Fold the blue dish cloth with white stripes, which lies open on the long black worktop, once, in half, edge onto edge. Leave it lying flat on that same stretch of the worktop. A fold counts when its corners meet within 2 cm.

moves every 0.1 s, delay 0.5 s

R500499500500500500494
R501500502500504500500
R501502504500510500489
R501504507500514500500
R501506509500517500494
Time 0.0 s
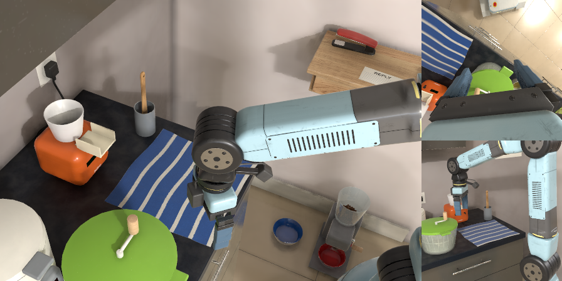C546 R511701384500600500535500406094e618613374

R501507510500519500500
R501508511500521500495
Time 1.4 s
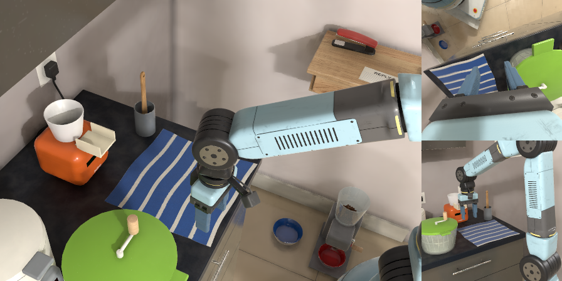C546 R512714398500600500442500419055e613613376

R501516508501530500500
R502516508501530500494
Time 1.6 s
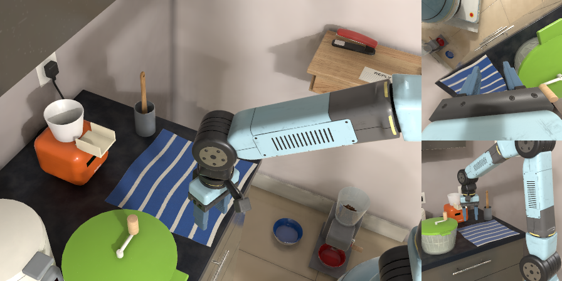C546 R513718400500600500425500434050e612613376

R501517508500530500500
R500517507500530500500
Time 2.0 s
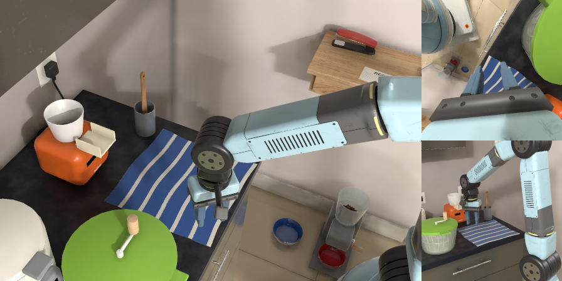C546 R513724403500600499405500468039e608614377

R501516505500527500500
R501515504500526500500
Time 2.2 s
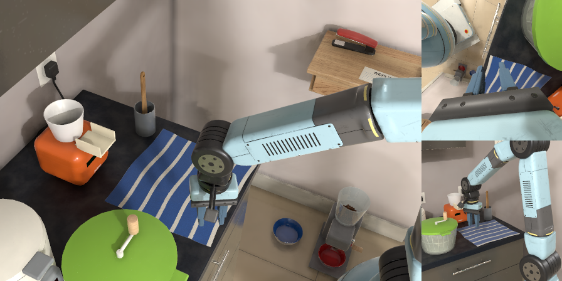C546 R513729405500600500400500496033e606614378

R501514503500524500500
R501513503500523500500
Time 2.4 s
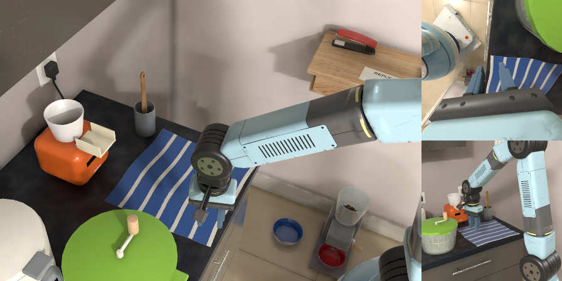C546 R513733407500600500402500517033e603614378

R500511502500521500500
R500509502500520500500
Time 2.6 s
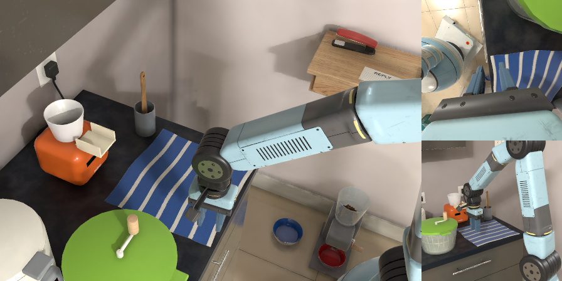C546 R513736408500600500407500537033e601615379

R501507502500518500500
R501506501500516500500
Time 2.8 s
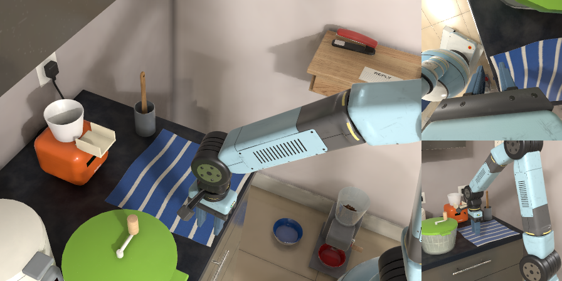C546 R513740409500600500416500554033e599615379

R501503501501511500500
hold
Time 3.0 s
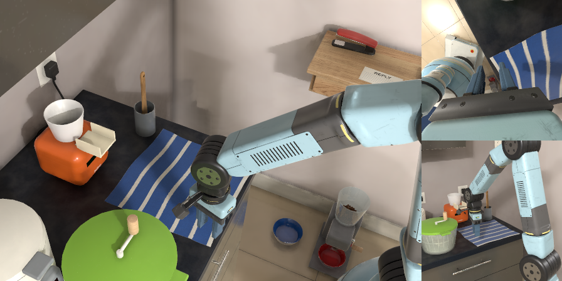C546 R513742409500600500423500564033e596616379

hold
hold
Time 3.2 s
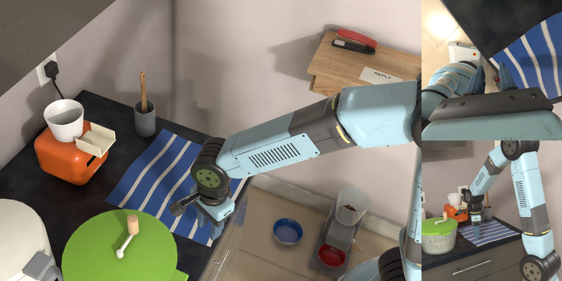C546 R513745410500600500436501577033e595616380

R500499500
hold
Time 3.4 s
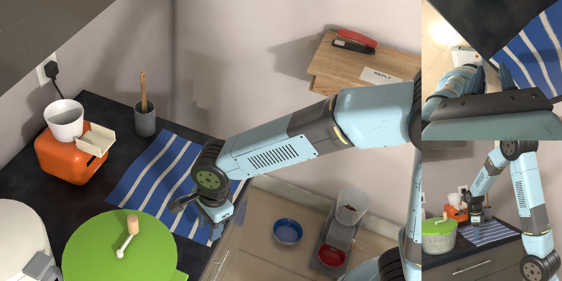C546 R513746410500600500445500583033e594616380

R500498500
hold
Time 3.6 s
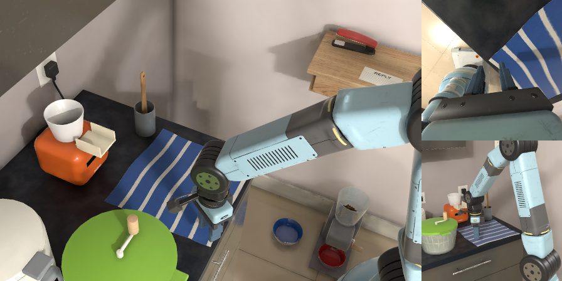C546 R513746410500600500446500584033e593616379

hold
R502499502500499500500
R505499509500494500500
R510498518499488500500
R515498528499483500500
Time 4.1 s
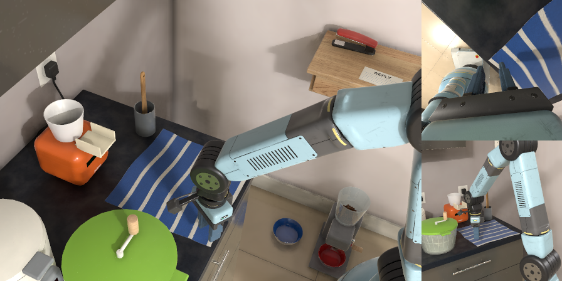C546 R513746410500600500446500584033e593616379

R518499535500479500500
R519499539500476501500
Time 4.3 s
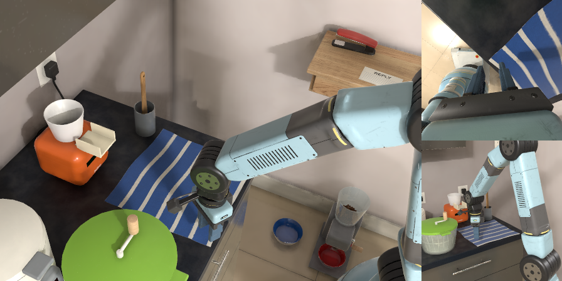C546 R513746410500600500446500584033e593616379

R520499540500475500500
R521499540500474500500
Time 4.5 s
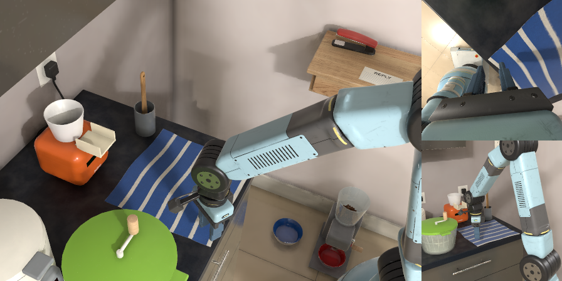C546 R514746411500600500443500582033e594616380

R520499540501472500500
R521498540501471500500
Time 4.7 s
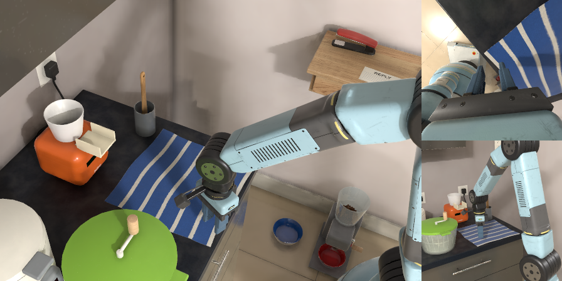C546 R517746417500600500434501575033e595616381

R521499540500470500500
R521499540500471500500
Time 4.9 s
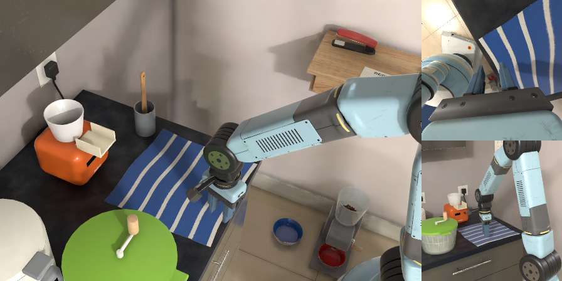C546 R521746425500600500422500563033e596616383

R520499540500471500500
R520498540501472500500
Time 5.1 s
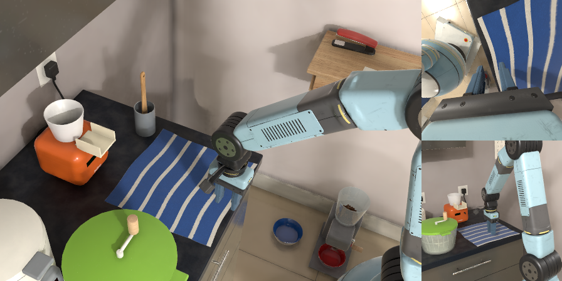C546 R526746433500600499412500547033e596616385

R520499540501474500500e500503518
R520499538500476500500
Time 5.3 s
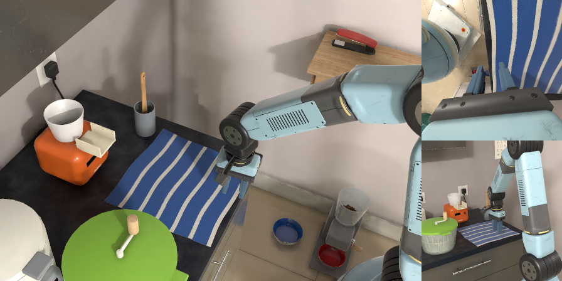C546 R530746442500600500404500527033e597616387

R518499535500478500500
R514499527500480499500
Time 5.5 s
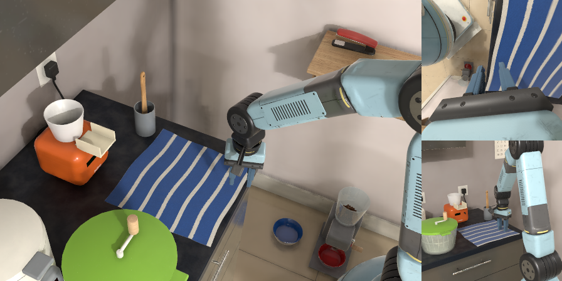C546 R535746450500600500400500506033e596617390

R511498520501484499500
R506498511501491500500
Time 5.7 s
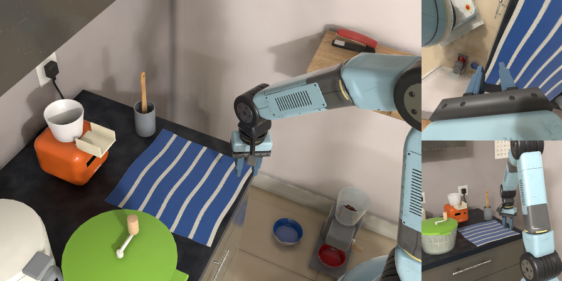C546 R539746458500600500401500485033e596617393

hold
hold
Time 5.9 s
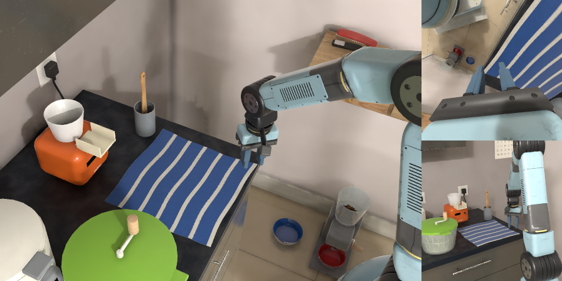C546 R543746466499600500405499468033e596618397

R500499499500500500500
R500501500
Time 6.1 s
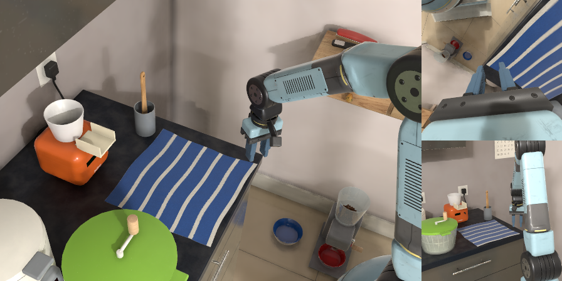C546 R546746472500600499411500454033e596619400

R500510501
R499520502
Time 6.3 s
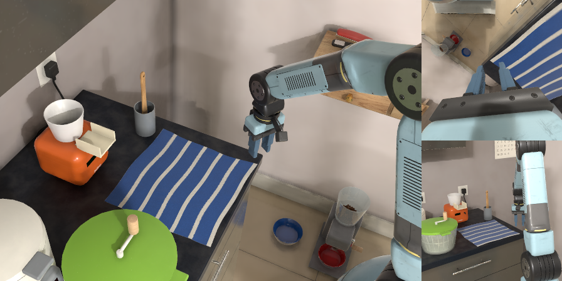C546 R548746475500600500415500448033e596619401

R499527501500499500500
R499528501
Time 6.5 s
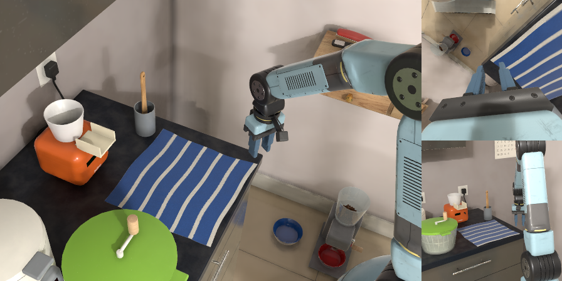C546 R548746475500600500415500447033e596619401

R500523501
R500516500
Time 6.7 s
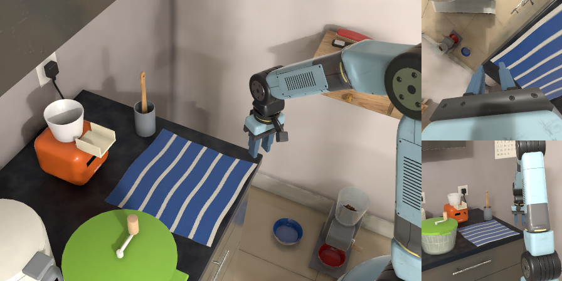C546 R548747475500600500415500447033e596619401

R500508499
hold
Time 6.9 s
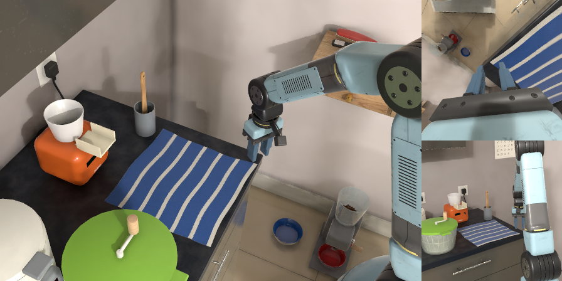C546 R547752476500600500415500447033e593620404

hold
R499503499500500499491
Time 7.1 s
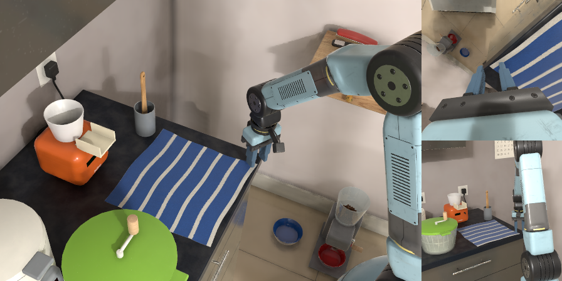C546 R547758476500600500415500447033e590622407

R497502498500500499483
R496502497
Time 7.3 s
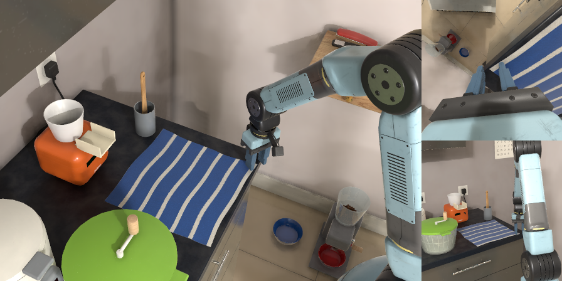C546 R547760476500600500416500447033e588623409

R496502497500500500480
R497502497
R497502497501500499494
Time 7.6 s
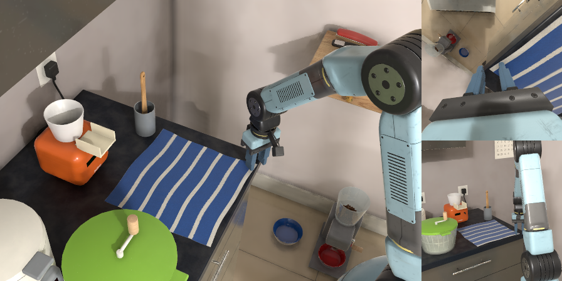C546 R547760476499600500416499446032e589623409

R496502497
R497502497
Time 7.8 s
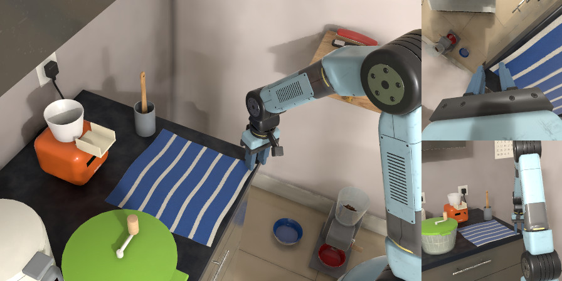C546 R547760475500600500416500447029e588623409

hold
hold
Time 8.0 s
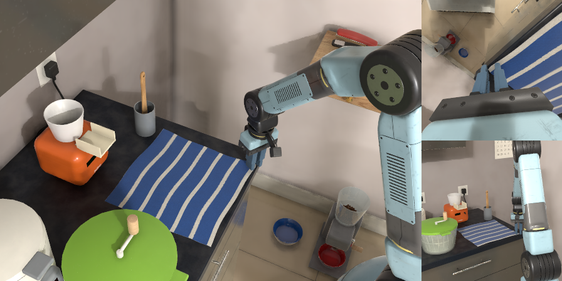C546 R546760475499600500416499447011e588623408

R499501499
R499499499
